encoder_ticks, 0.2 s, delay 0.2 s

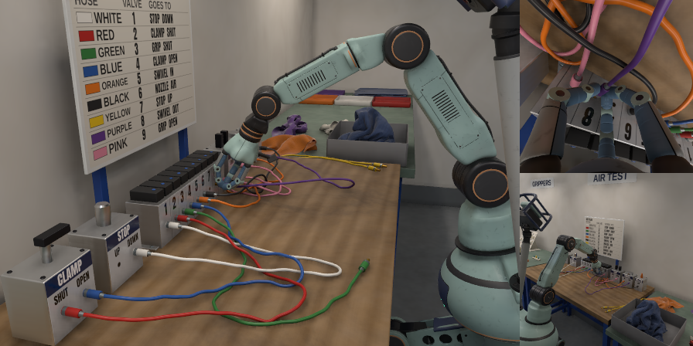R joints -9 15 91 -9 34 -78, 616 82 51, 47 2 -88, -4 100 0, 5, tips 0 -18 145, 5 5 145, -5 4 145. Torso joints 73. Base. Camera 181 1199 461, 27 -91 -30, -96 -28 -1
1943,2218,3081,1949,2431,1160,5,0,-18,145,5,5,145,-5,4,145,73,0,0,2048

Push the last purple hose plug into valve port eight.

1944,2226,3069,1952,2433,1156,31,0,9,128,-26,-15,113,27,-15,113,73,0,0,2048
